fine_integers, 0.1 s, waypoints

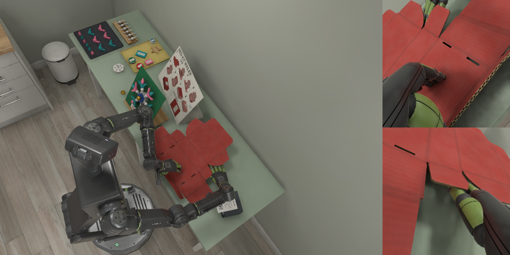R 630 -129 851, 14 10 -98, 10 99 12, 29, tips 56 104 74, 27 144 97, 5 153 103, -18 145 97, -40 123 85. L 378 0 879, 1 0 -100, -100 9 -1, 96, tips 15 13 122, 21 -104 125, 3 -108 124, -12 -107 122, -28 -101 104. Base. Camera 160 -472 2444, 25 40 -88, 92 -37 10
62989,-12911,85110,1561,29957,1649,2942,5613,10375,7448,2686,14361,9669,478,15272,10282,-1806,14502,9728,-4022,12288,8506,37843,-10,87872,-21134,23154,-94,9600,1483,1314,12237,2065,-10375,12487,318,-10823,12393,-1232,-10694,12180,-2751,-10084,10412,0,0,0

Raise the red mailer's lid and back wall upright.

63052,-12853,85187,1652,29884,1619,2930,5494,10383,7441,2666,14347,9646,449,15361,10147,-1814,14488,9744,-4020,12299,8493,37799,-5,86589,-21346,23030,7,9600,1518,1135,12323,2064,-10575,12473,335,-10708,12463,-1223,-10626,12181,-2792,-10321,10296,7,-21,-1
